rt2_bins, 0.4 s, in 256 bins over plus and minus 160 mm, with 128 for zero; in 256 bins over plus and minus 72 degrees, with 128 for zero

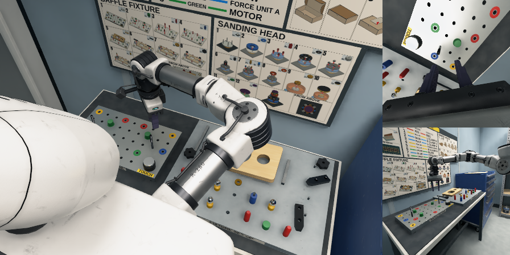R 698 188 144, 1 0 -100, 70 71 0, 36. Base. Camera 98 -208 887, 62 27 -74, 39 -92 0

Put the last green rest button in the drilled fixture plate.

0 103 61 133 128 128 128 172 128 128 128
